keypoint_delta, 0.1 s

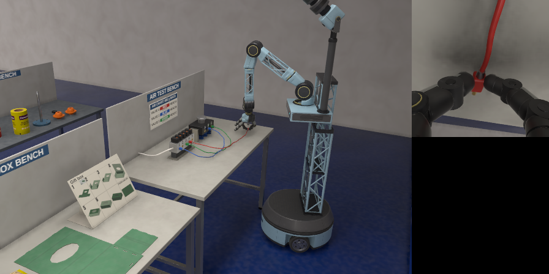R 392 1204 3225, 6 91 40, -99 0 15, 9, tips 0 -19 175, 30 107 171, 0 14 177, -30 110 169. Base. Camera 1247, 1 37 93, 100 -2 0

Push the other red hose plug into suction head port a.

R500477494480498506498498498t500515494i500498501m500476489r500492505 B500500500
